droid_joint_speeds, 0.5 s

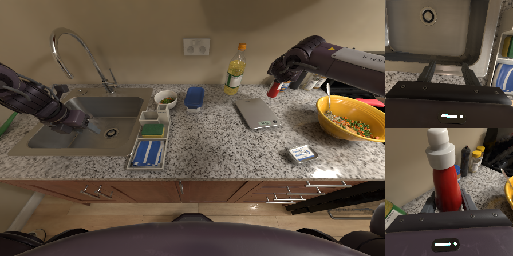R joints 116 49 -118 83 -56 -42 -29, 718 -428 197, 73 -54 -43, -59 -80 0, 50. L joints 155 82 -143 113 -84 4 -62, 447 410 102, 26 0 -97, 0 -100 0, 60. Torso joints 701. Base. Head 0 50. Camera 134 0 497, 64 0 -77, 0 -100 0

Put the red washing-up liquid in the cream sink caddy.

[0.21, 0.28, -0.02, 0.60, 0.28, 0.14, -0.37, 0.60, 0.00, 0.00, 0.00, 0.00, 0.00, 0.00, 0.00, 0.45, 0.000, 0.000, 0.000, 0.000, 0.00, 0.00]
